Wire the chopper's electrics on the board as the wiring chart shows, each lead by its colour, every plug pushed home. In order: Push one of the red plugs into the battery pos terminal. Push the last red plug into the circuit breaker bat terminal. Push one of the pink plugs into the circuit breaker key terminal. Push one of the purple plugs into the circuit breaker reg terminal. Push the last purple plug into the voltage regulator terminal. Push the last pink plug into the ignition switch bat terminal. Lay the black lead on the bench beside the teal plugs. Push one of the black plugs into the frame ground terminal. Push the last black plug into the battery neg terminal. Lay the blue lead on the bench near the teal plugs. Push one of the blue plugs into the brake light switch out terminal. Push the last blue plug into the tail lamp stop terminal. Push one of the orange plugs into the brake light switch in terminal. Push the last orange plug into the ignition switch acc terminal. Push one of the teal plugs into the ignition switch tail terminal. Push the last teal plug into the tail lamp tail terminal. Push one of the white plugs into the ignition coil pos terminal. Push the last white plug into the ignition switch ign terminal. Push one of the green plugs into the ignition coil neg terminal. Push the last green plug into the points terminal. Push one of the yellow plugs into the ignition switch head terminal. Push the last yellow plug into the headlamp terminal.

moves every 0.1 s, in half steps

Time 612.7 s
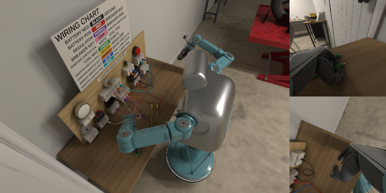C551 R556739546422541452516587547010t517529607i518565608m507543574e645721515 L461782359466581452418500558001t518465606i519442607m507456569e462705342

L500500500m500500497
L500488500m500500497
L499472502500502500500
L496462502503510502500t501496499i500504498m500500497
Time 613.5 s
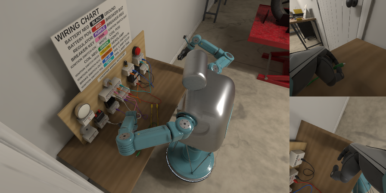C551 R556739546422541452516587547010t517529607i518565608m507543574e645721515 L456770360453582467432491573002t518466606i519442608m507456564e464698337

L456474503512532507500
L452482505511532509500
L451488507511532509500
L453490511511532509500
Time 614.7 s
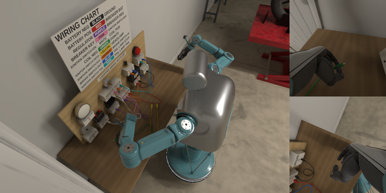C551 R556739546422541452516587547010t517529607i518565608m507543574e645721515 L434766373444578529496463593002t518466606i519442607m507456565e470693321

L484506530514534500500
L483506532512534500500
L479504537512532500500
L478504538513532498500
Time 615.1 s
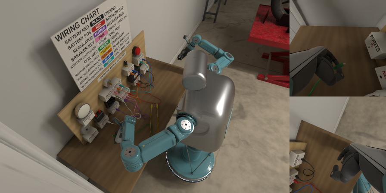C551 R556739546422541452516587547010t517529607i518565608m507543574e644721515 L430767381454575548518455587002t518466606i519443607m507456565e472695317

L476504539513534498500
L471506546511534497500t501496498i501504498m500499499
L466506552510532495500t501495498
L458504549509524494500i501505497m500499498
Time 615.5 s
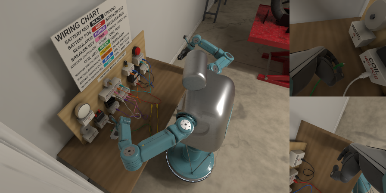C551 R556739546422541452516587547010t517529607i518565608m507543574e644721515 L424768392470572563536447577002t519465606i519443607m507455564e471695318

L450502542506516494500t501494498i501506497m500500499
L455500531504510498500e483492534
L464500520t501493498i501507497
L480498509
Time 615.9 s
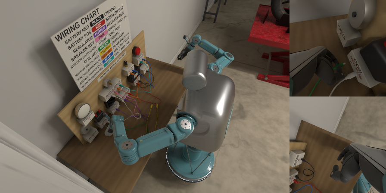C551 R556739546423541452516587547010t517529607i518565608m507543574e645721515 L416768398475571566540445574001t519465606i519443608m507455563e468694325

L493500503t500496499i500505498
Lt500498499i500503498
Lm500500501
hold
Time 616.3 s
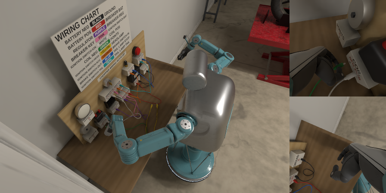C551 R556739546423541452516587547010t517529607i518565608m507543574e645721515 L415768398475571566540445574002t518466607i518443608m507455564e468694325

L500500500t501496498i501504498
L496498502498502496500
L493498503495504492500t501495498m500500499
L491496504495506492500
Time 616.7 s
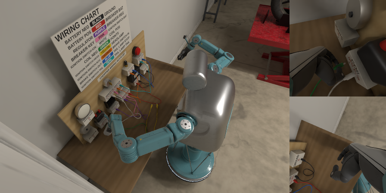C551 R556739546422541452516587547010t517529607i518565608m507543574e645721515 L415768398477572565539445574002t519465606i519443608m507455564e467694327

L491496504495506492500
L491496506495506492500
L492496509495504492500
L491498506497502493500
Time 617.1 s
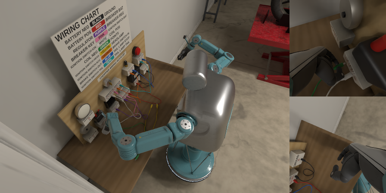C551 R556739546422541452516587547010t517529607i518565608m507543574e645721515 L413767400485576564539445574001t519465606i519443608m507455563e466693330

L491500504
L491500504
L491500504
hold
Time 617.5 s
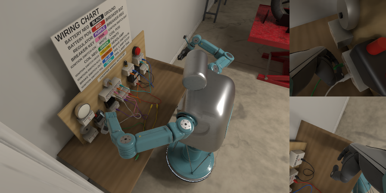C551 R556739546422541452516587547010t517529607i518565608m507543574e645721515 L411767400486576563538445574001t518465606i519443608m507455563e465693331

L496500502t501495498i501506497
Lt501494498i501507497
Lt501493497i501507496
Lt502490495i502510494
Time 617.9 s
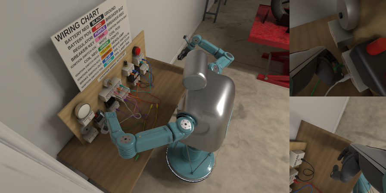C551 R556739546422541452516587547010t517529607i518565608m507543574e645721515 L411767400485576563538445574001t518465606i518443608m507455563e465693332

L495500504t503484491i504515490m500500501
L492500505t503480488i504519487
L491500506m499500500
L490500505t503480488m500500499
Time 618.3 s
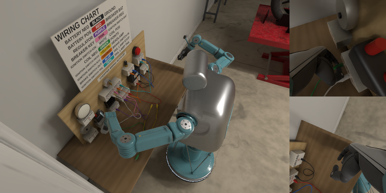C551 R556739546422541452516587547010t517529607i518565608m507543574e645721515 L411767401486576563538445574001t518465606i519443608m506455563e465693332

L489500507
L486500508
L486500508
L489498507
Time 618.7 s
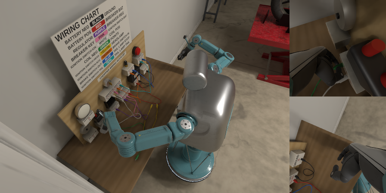C551 R556739546422541452516587547010t517529607i518565608m507543574e645721515 L410768401486576563538445575000t517464606i519443608m507455563e465694333

L489498507
hold
L490498505
hold
Lt504482490i504518487
L493498503t504484492i503516489
L499498502t504486493i503515490
L502498501t504488494i503514491
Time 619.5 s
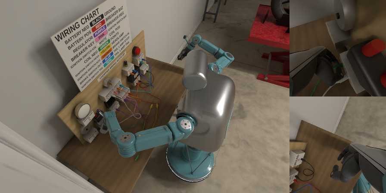C551 R556739546422541452516587547010t517529607i518565608m507543574e645721515 L410768401485576563538445574000t518464606i519443608m507455563e465694333

L504496500t503489495i502513492
L506496499i502512492
L503498499t502490495
hold
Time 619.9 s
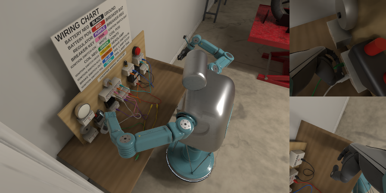C551 R556739546423541452516587547010t517529607i518565608m507543574e644721515 L411768401486576563538445575001t520465607i524442609m507455563e465694332

Li497513490
Lt501490495
hold
Li502511494
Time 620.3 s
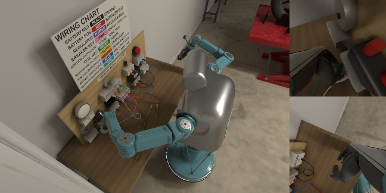C551 R556739546422541452516587547010t517529607i518565608m507543574e645721515 L410767401486576563538445574001t519464606i518443608m507455563e465693333

hold
hold
L503498499t501491496i501511493
L504498498
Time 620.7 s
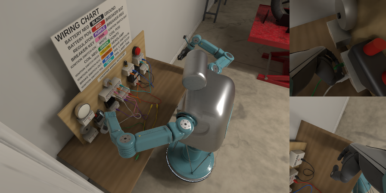C551 R556739546423541452516587547010t517529607i518565608m507543574e645721515 L411767401485576563538445574001t520464607i519443608m507455563e465693332

hold
L507498497
hold
hold
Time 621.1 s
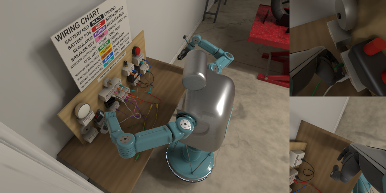C551 R555739546423541452517587547010t517529607i518565608m507543574e645721515 L411767401485576564538445574000t520464607i518443608m507455563e465693332

L500498500
hold
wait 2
L500500500
hold
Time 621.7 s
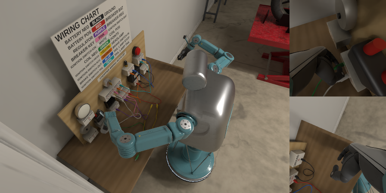C551 R556739546423541452516587547010t517529607i518565608m507543574e645721515 L411767401486576563538445574000t520464607i518443608m507455563e465693332

hold
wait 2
Lt500495498i501506497
Lt500499500i500501500
Lt500501500i500499500
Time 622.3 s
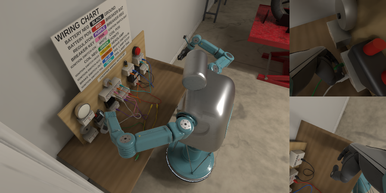C551 R556739546423541452516587547010t517529607i518565608m507543574e645721515 L411767401485576564538445574001t520465607i518442609m507455563e465693332

Lt500502500i500498500
Lt500502499i500498499
Lt501503500i500498499
Lt499506501i499494500m500501504
Lt498504501i499495500m500502507
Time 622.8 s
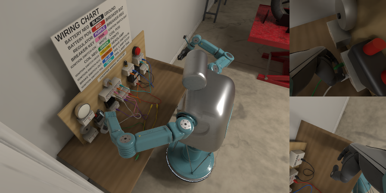C551 R556739546422541452516587547010t517529607i518565608m507543574e645721515 L411767401485576563538445574007t520469607i518438608m507455564e465693332

Lt498502500m500502507
Lt499500499m500500506
L503494495t499500499m500499504
L511484486m500499503
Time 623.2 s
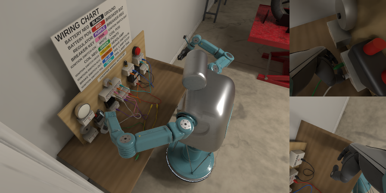C551 R556739546423541452516587547010t517529607i518565608m507543574e645721515 L411767401486576563538445574010t518471607i517435608m507457572e465693332

L517476473499498502500
L522472462498494503500
L529476454497488505500
L536486449495478508500
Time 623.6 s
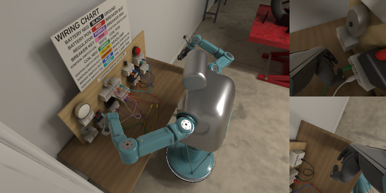C551 R556739546422541452516587547010t517529607i518565608m507543574e645721515 L415762394482576562537447576010t518471606i517435608m507456574e469691323

L540494447494472510500
L543496449494468513500
L545496450493468512500
L544498452493468512500
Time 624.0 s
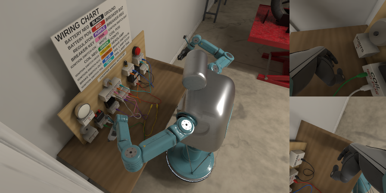C551 R556739546422541452516587547010t517529607i518565608m507543574e645721515 L423760383463576553525453585010t518471606i517435608m507456574e473693315

L542500451491468511500e510500485
L544504452489468507500
L545504450487468502500
L549502448487468499500
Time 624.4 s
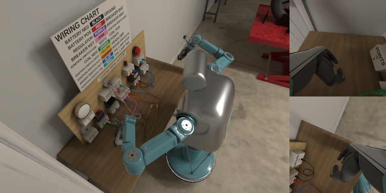C551 R556739546422541452516587547010t517529607i518565608m507543574e644721515 L433760371447577535504461592010t518471606i517435608m507456574e475693313

L550502446485468498500
L549500448486468496500
L547500451486468496500
L547500451486468496500e501498498
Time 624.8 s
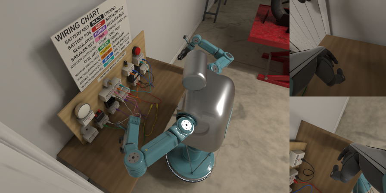C551 R556739546422541452516587547010t517529607i518565608m507543574e644721515 L443760359442580515482470594010t518471606i517435608m507456574e476694311

L547502454485468498500
L545502462485468498500
L541504469484468495500
L537502474486468496500
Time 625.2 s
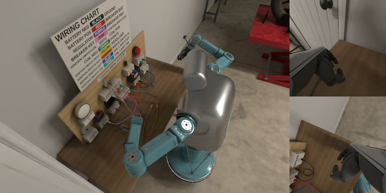C551 R556739546423541452516587547010t517529607i518565608m507543574e644721515 L453761349443581492460480590010t518471606i517435608m507456574e476695312

L534502479486466496500
L531504484489466495500
L528510494492466495500
L529518499493466493500
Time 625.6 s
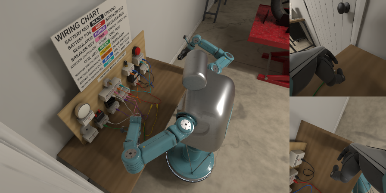C551 R556739546423541452516587547010t517529607i518565608m507543574e644721515 L459761345448581474441488580010t518471606i517435608m507456574e473696316

L530526505493466493500
L531532510493466493500e479508537
L530534512493468493500
L527534514494472494500
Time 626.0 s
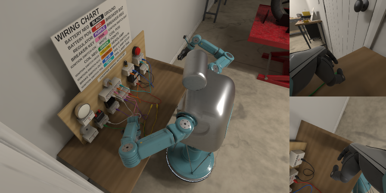C551 R556739546423541452516587547010t517529607i518565608m507543574e645720515 L467768346462582456421496561010t518471606i517435608m507456574e469698323

L522532514496476495500
L513524513498480496500
L508514510498488496500
L504506505498494499500
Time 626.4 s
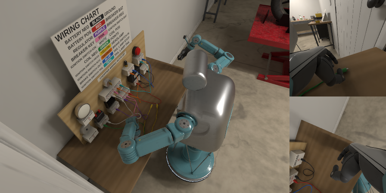C551 R556739546423541452517587547010t517529607i518565608m507543574e645721515 L470773348471581449413500549010t518471606i517435608m507456574e467701328

hold
hold
L498502496
L494504494
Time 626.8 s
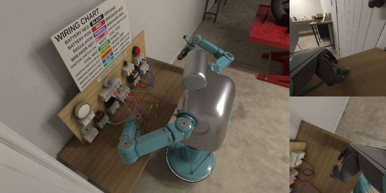C551 R556739546423541452516587547010t517529607i518565608m507543574e645721515 L470773348471581449413500549010t518471606i517435608m507456574e466701328

L492510490499498502500
L491514488497496501500
L493518489497496501500
L495522490496496502500
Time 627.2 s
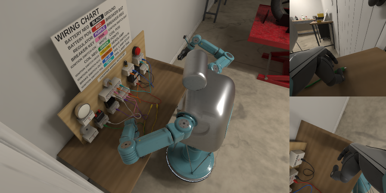C551 R556739546422541452516587547010t517529607i518565608m507543574e645721515 L469776346472580447412500547010t518471606i517435608m507456574e467703328

L496524495
L498524499
L500520500
L500514500
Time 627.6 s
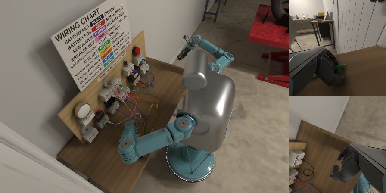C551 R556739546422541452516587547010t517529607i518565608m507543574e645721515 L468781345472579446411500546010t518471606i517435608m507456574e466705329

Lm500500501
L500504500
Lm499500501
hold
hold
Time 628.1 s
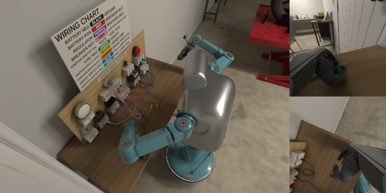C551 R556739546422541452516587547010t517529607i518565608m507543574e645721515 L468781345472579446411500546010t518471606i518435607m506456574e466705329

hold
Lt499499500i500501500
Lt499495500i500505500
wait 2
Lt500498500i501505500
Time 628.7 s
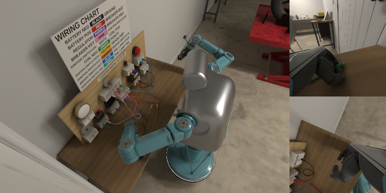C551 R556739546422541452516587547010t517529607i518565608m507543574e645721515 L468781345472579446411500546005t518467606i518439607m506456574e466705329

hold
Lt499503500i500502500
Lt500500499i500501499m500500499
Lt500497498i500503498m501500497
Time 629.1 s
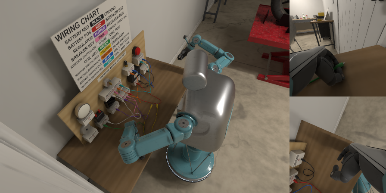C551 R556739546422541452516587547010t517529607i518565608m507543574e645721515 L469781345472579446411500546004t518468606i519441607m506456574e466705329

Lt500494497i501505497
Lt500494498m500500497
Lt500494498i501506498m500500497
Lm500500497
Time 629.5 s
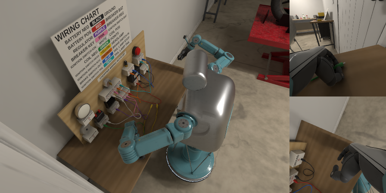C551 R556739546422541452516587547010t517529607i518565608m507543574e645721515 L469782345472579446411500546002t518466605i519442607m506456570e466705329

Lm500500497
Lt501494498i501506498m500500497
L497490501
L497474501m500500497
